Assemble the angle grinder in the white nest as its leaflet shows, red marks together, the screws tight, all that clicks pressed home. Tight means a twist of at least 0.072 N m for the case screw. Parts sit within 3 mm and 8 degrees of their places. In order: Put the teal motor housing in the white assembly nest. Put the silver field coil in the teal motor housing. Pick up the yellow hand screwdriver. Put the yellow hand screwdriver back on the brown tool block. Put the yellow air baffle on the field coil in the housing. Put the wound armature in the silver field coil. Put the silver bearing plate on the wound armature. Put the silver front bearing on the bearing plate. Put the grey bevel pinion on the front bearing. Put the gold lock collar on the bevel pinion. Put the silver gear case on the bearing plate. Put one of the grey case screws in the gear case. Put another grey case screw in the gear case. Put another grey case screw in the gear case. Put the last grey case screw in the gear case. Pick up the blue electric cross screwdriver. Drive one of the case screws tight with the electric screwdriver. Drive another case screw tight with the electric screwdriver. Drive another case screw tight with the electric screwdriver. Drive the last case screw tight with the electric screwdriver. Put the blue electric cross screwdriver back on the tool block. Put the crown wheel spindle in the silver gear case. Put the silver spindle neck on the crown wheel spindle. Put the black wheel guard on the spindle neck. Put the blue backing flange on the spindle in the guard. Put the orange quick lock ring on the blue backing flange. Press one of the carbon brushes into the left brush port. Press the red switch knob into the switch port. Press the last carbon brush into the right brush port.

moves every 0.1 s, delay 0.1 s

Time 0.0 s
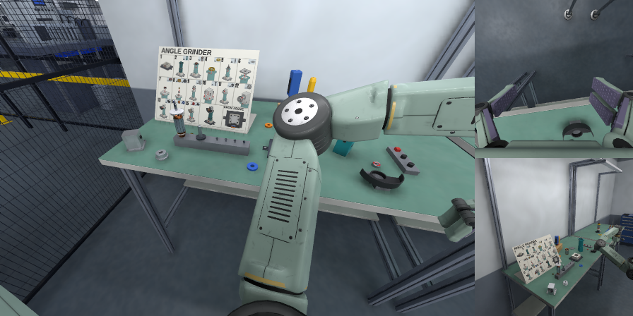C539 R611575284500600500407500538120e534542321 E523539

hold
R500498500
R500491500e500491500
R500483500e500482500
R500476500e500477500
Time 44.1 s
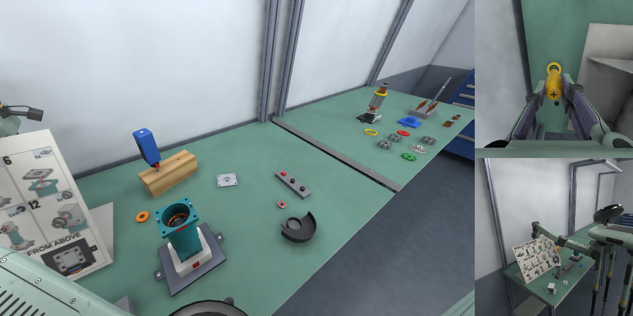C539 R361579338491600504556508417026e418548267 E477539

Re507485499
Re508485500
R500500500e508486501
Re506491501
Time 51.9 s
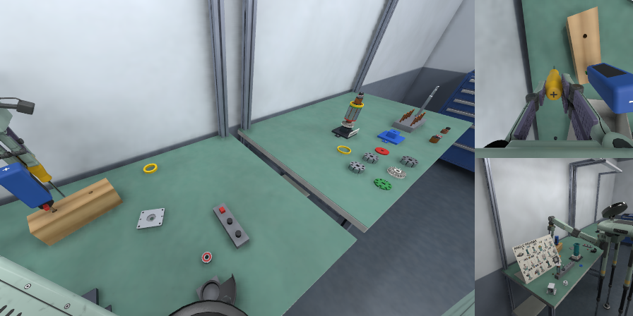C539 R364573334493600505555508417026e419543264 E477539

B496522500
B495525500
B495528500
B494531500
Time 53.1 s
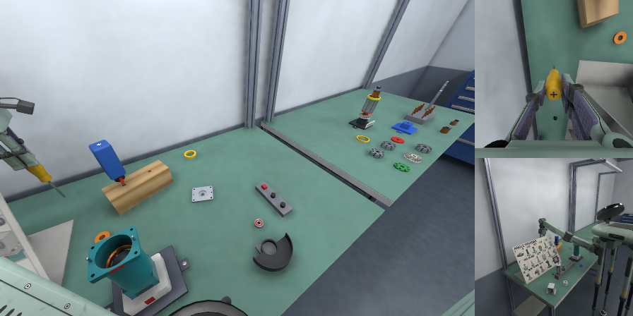C539 R364573334493600505555508417026e419543263 E477539

B491545499
B491545499
B492544500
B492543500
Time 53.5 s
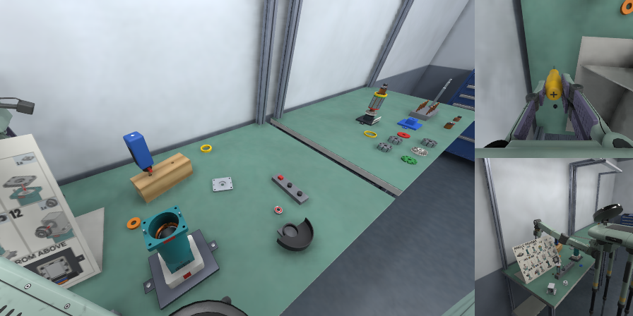C539 R364573334493600505555508417026e421543265 E477539

B492542500
B492540500
B492539500
B493538500
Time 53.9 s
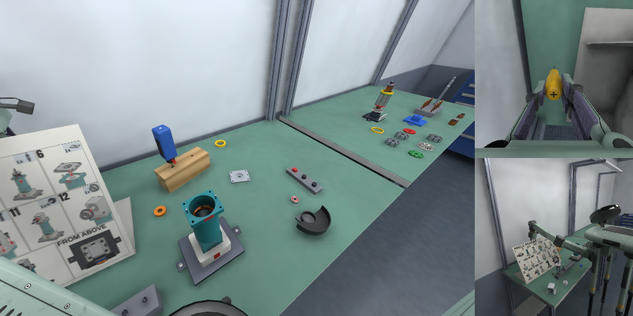C539 R364573334493600505555508417026e421543265 E477539

B493536500
B494533500
B494530500
B495527500
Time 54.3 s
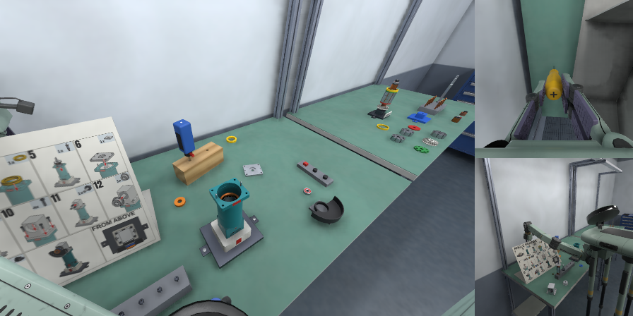C539 R364573334493600505555508417026e420543265 E477539

B495524500
B496521500
B497518500
B498514500
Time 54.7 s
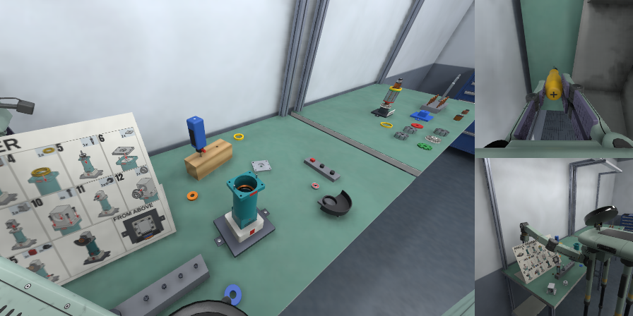C539 R364573334493600505555508417026e420543264 E477539

B498510500
B498506500
hold
hold
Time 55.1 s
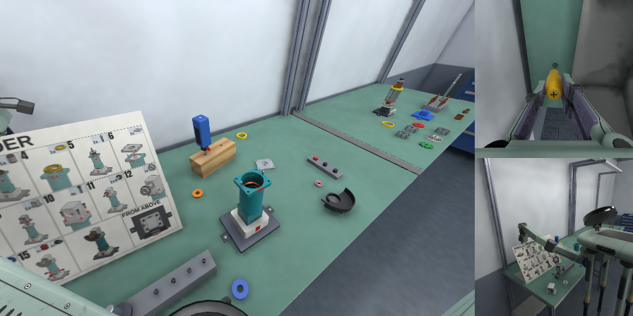C539 R364573334493600505555508417026e419543264 E477539

hold
hold
hold
R500501499
R499502498
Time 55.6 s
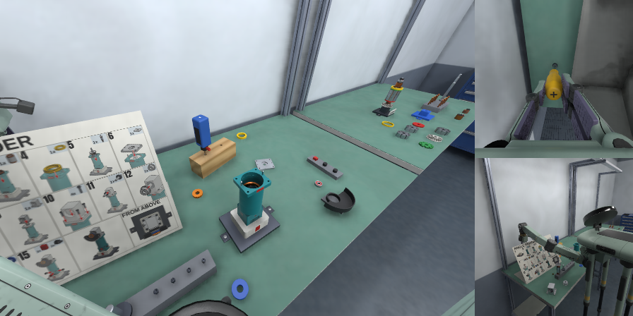C539 R364573334493600505555508417026e419543264 E477539

R498503497
R499504498
R500504499
R500504500
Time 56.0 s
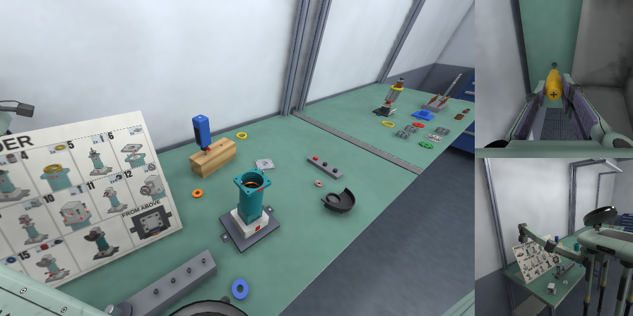C539 R364575333493600505555508417026e418544262 E477539

R500505500
R500506500
R500506500
R500505501
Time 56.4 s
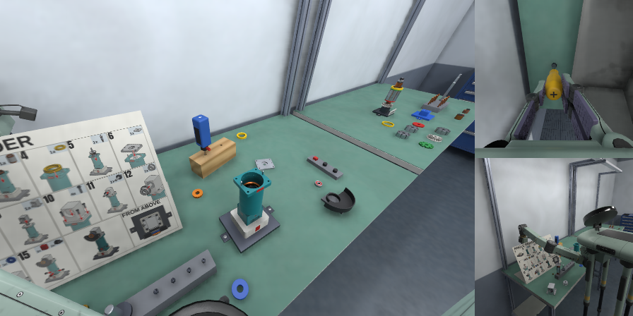C539 R364577333493600505555508417026e418545261 E477539

R500504500
R500502500
hold
hold
hold
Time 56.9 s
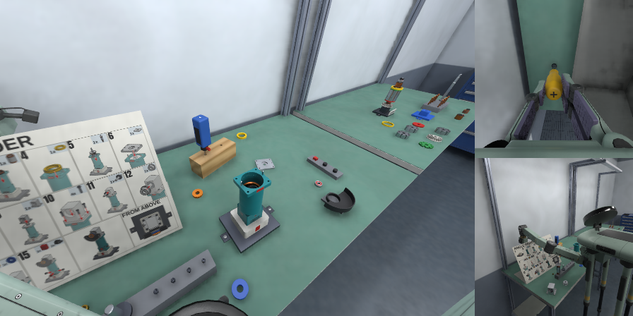C539 R364578334493600505555508417026e417545260 E477539

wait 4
R500499500
R500498500
hold
hold
hold
B500499500
R500499500 B501497500
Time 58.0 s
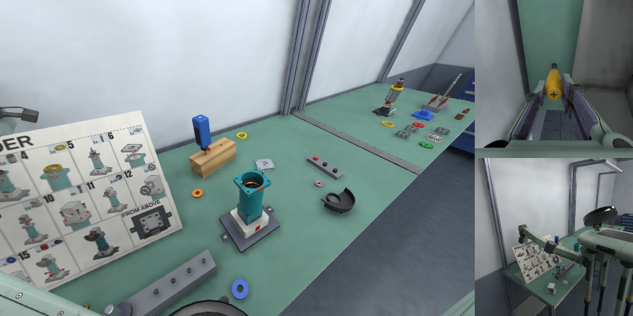C539 R364578334493600505555508417026e417545261 E477539

B502493500
B502489500
B503485500
B504482500
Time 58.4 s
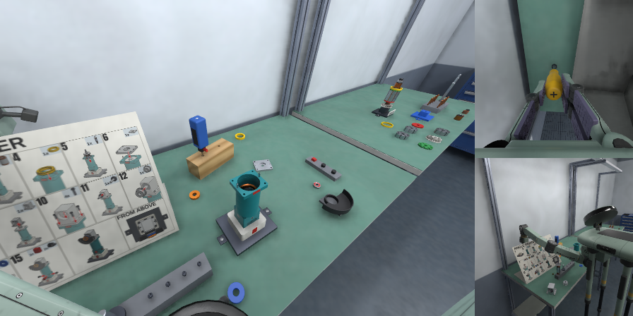C539 R364578334493600505555508417026e417545260 E477539

B505479500
B506476500
B507472500
B507469500
